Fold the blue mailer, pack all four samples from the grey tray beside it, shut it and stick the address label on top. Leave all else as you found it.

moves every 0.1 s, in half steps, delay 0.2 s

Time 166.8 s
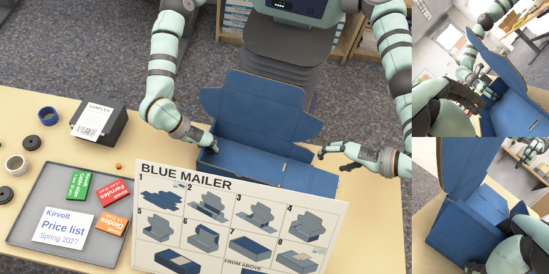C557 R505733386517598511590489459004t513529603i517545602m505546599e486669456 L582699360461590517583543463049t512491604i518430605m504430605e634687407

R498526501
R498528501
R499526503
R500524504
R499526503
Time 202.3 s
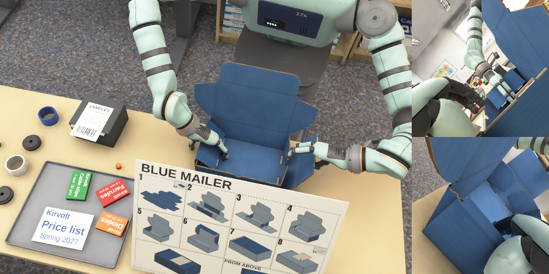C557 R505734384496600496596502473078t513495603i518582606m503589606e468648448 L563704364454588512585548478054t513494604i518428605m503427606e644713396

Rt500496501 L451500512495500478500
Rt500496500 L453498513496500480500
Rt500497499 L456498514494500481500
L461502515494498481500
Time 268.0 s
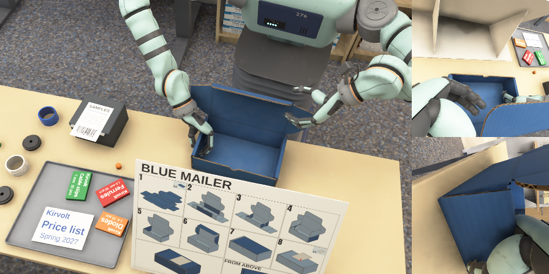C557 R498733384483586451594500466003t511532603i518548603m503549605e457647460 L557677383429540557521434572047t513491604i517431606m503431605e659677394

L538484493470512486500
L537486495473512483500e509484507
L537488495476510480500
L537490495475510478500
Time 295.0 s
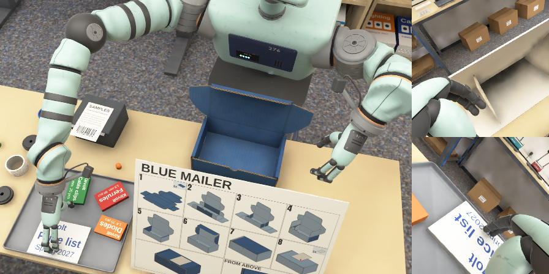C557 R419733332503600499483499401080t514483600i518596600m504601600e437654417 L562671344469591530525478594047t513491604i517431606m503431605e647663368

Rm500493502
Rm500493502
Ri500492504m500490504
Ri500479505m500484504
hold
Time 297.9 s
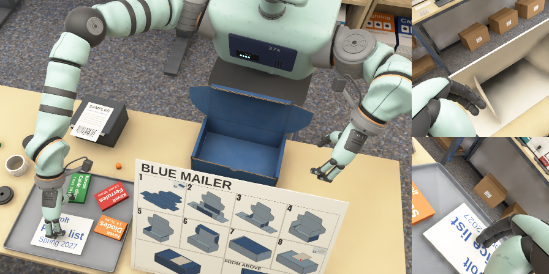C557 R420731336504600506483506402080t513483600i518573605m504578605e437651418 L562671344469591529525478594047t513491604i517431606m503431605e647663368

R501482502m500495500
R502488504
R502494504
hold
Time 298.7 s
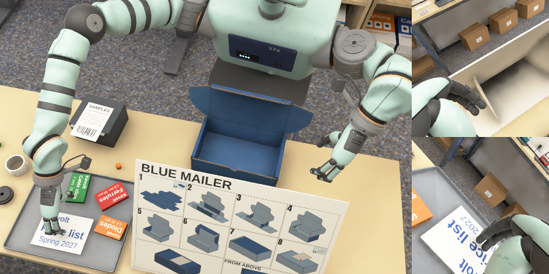C557 R420728336505600507483507402076t513483600i518573605m504571606e438650419 L562671344469591529525478594047t513491604i517431606m503431605e647663368

R499502492496502502500i500512495m500512496
R501502491496502500500
R502500488496502500500
R500498489496502502500
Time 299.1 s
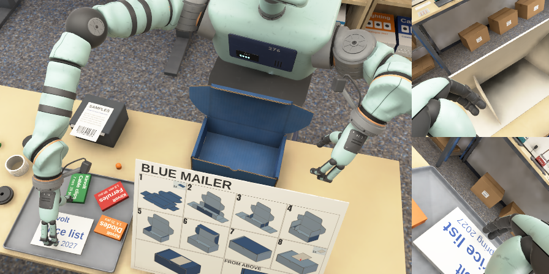C557 R419729333504600504481505402080t513483600i518595601m504596602e438651417 L562671344469591529525478594047t513491604i517431606m503431605e647663368

R499498492496502502500
R499500492496502502500
R501498491496502500500
hold
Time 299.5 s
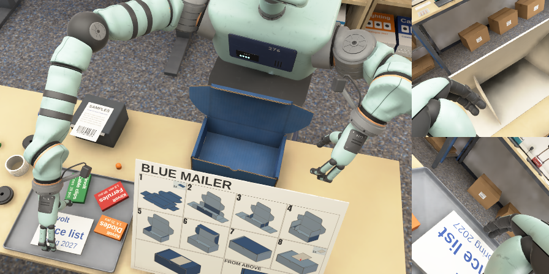C557 R419730330504600502480502402080t513482599i518596600m504597602e439653416 L562671344469591529525478594047t513491604i517431606m503431605e647663368

R501498502498502501500
hold
hold
R502502504
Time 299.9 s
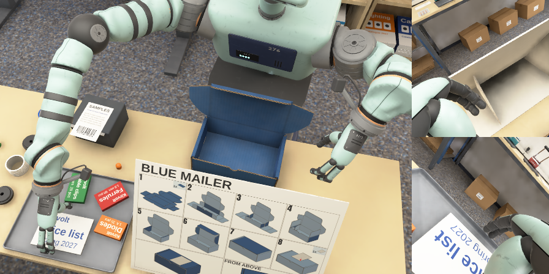C557 R419730329504600500479500402080t513482599i518596600m504597602e439653415 L562671344469591529525478594047t513491604i517431606m503431605e647663368

R500508504
R502510504
R501510502
R501508502
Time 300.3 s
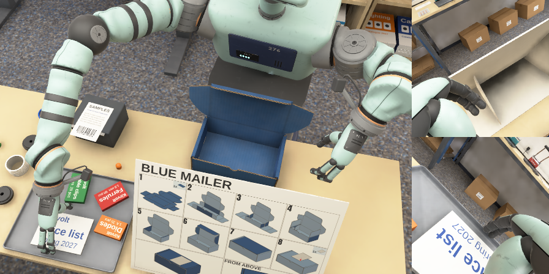C557 R419731329504600500479500402080t513482599i518596600m504597602e439654415 L562671344469591529525478594047t513491604i517431606m503431605e647663368

R502506504
R502504504
hold
hold
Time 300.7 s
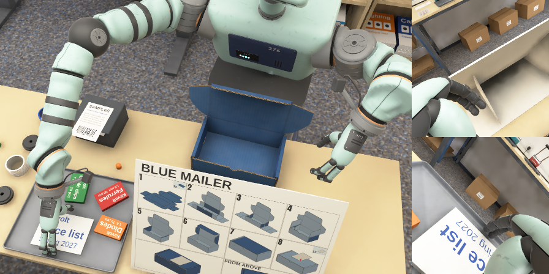C557 R419734329504600500479500402080t513482599i518596600m504597602e439655414 L562671344469591529525478594047t513491604i517431606m503431605e647663368

R502496504
Rt500503502i500498502m500496502
Rt500505503i500495503m500494503
Ri500493504m500494503
Rt500506503i500492503m500495502
Rt500507502m500495501
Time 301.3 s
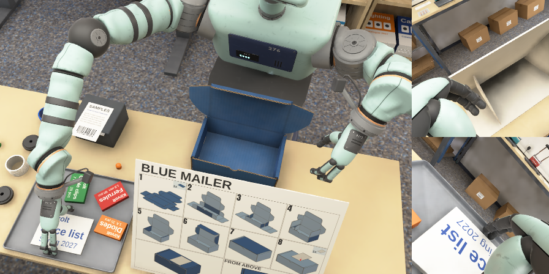C557 R419734329504600500479500402080t513484601i518594602m504594603e439656414 L562671344469591529525478594047t513491604i517431606m503431605e647663368

Rt500506502m500495501
Rt500501500i500502499
Rt500499500
Rt500502501i500501500m500501500
Rt500507502i500497501m500499500
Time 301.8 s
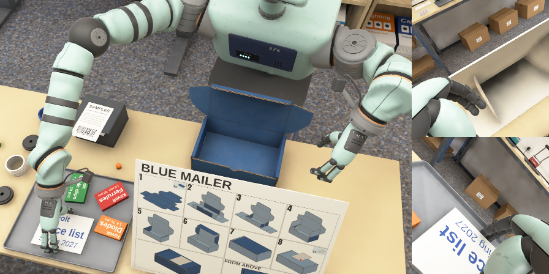C557 R419734329504600499479500402080t513488603i518590604m504590605e439656414 L562671344469591529525478594047t513491604i517431606m503431605e647663368

R501500502
Ri500496501m500497501
R502498499
Rt500508502i500495502m500495501
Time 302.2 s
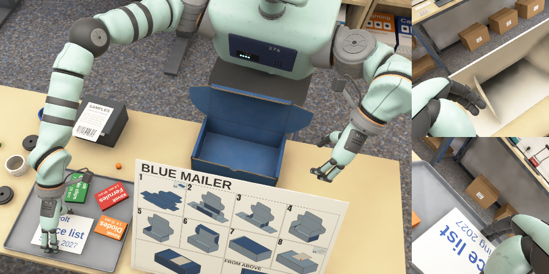C557 R419734329504600499479500402080t513490603i518589604m504590605e439656414 L562671344469591529525478594047t513491604i517431606m503431605e647663368

hold
hold
hold
hold
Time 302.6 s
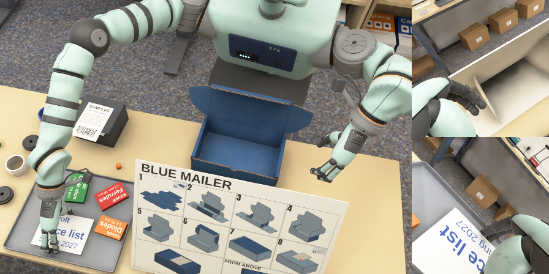C557 R419734329504600499479500402080t513490603i518589604m504589605e439656414 L562671344469591530525478594047t513491604i517431606m503431605e647663368

R502490504
R502482504
R501478502
R503478503
R517482504
R531488502
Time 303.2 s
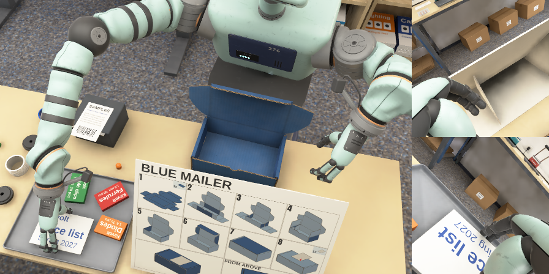C557 R419732329504600500479500402080t513490603i518589604m504589605e439654414 L562671344469591530525477594047t513491604i517431606m503431605e647663368

R537490500
R535492501
R522494502
hold
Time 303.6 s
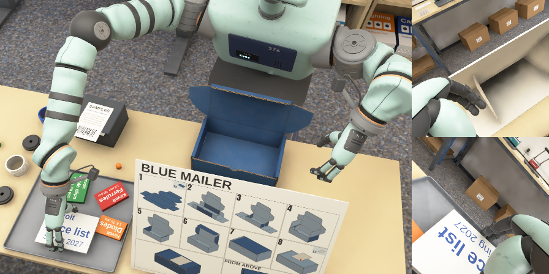C557 R423729329504600499479500402080t513490603i518589604m504589605e442650414 L562671344469591529525478594047t513491604i517431606m503431605e647663368

hold
hold
R503478512502490499500
R506458519501480497500
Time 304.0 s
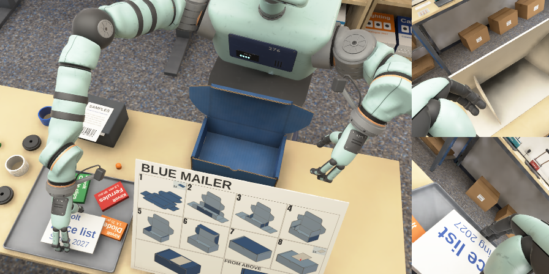C557 R427729329504600500479500402080t513490603i518589604m504589605e443648413 L562671344469591530525478594047t513491604i517431606m503431605e647663368

R506454524501476497500
R504456524501474497500
R506462524501474497500
R506468524501472497500
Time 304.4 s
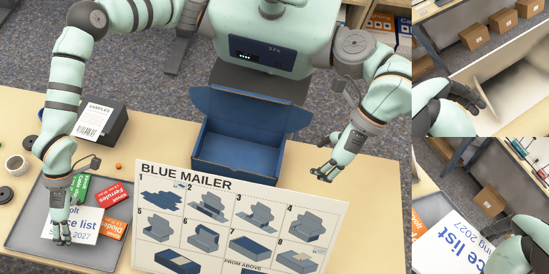C557 R427723332505600501490501400080t513490603i518589604m504589605e439646419 L562671344469591530525478594047t513491604i517431606m503431605e647663368

R509474527502470499500
R512478530503466501500
R517478530503464501500
R517480530503464501500
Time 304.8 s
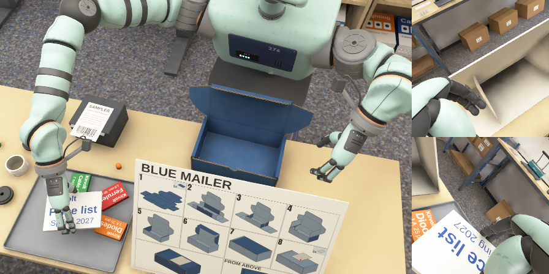C557 R428716337505600503512502401080t513490603i518589604m504589605e434647425 L562671344469591530525478594047t513491604i517431606m503431605e647663368

R518482532503466501500
R519482531503466501500
R524482531502464499500
R526486532502464499500
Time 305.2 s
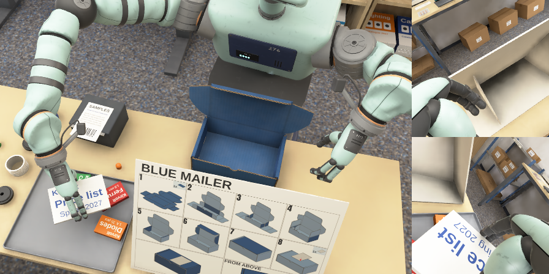C557 R431712343502600505538504407080t513490603i518588604m504589605e431647429 L562671344469591530525478594047t513491604i517431606m503431605e647663368

R527486534503466501500
R529486533503466501500
R530488531503464501500
R528492532503464501500
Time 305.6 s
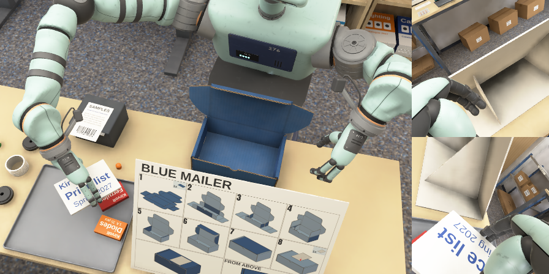C557 R435709349500600507561505421080t513490603i518588604m504589605e430647433 L562671344469591530525478594047t513491604i517431606m503431605e647663368

R528494532503464501500
R530494531501464502500
R531494533501466502500
R533492532501466502500
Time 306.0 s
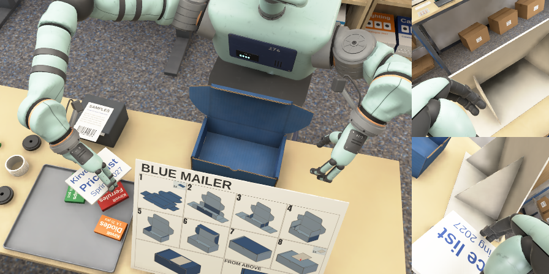C557 R441708355497600507580507440080t513490603i518588604m504589605e429646434 L562671344469591530525478594047t513491604i517431606m503431605e647663368

R536492530499464503500
R538494530499464503500i499498501m500494501
R540494529501466502500t499506502i500498501
R542492528502466504500
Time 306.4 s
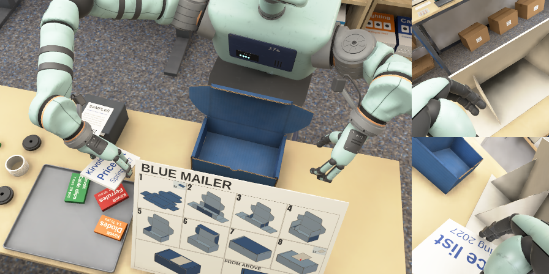C557 R447707361493600505593509464080t513491604i518586605m504590605e429645435 L562671344469591530525478594047t513491604i517431606m503431605e647663368

R546490526499466503500e514486486
R548490526499464503500
R549494525499464503500t501505501i500499500
R549496525501466502500t501499499i500501499m500499499
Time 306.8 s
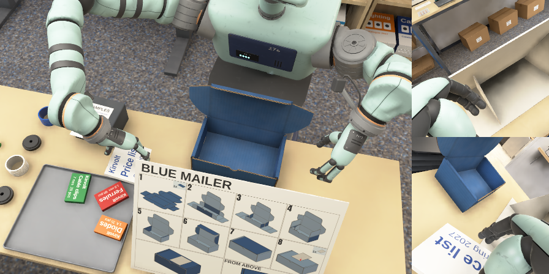C557 R455706365490599503598511486080t512493604i518584606m503587606e430642435 L562671344469591530525478594047t513491604i517431606m503431605e647663368

R550496522501466502500t501501499i500498499m500497499
R552496522499466503500t500501499i500497499m500496499
R550496520499466503500t500504500i500496500m500495500
R550496520499466503500t500505500i500495500m500495500
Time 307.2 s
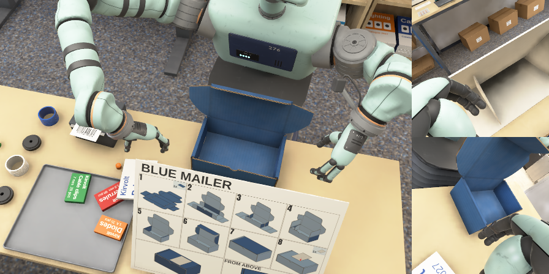C557 R467705370487599499598513516072t513497605i518582606m504582605e433640432 L562671344469591530525478594047t513491604i517431606m503431605e647663368

R553496519499466503500t500505500i500494500m500495500
R557496517499468503500t500504500i500495500m500495500
R561496516497470503500t500504500i500495500m500495500
R565498516496470502500t500504500i500495500m500495500
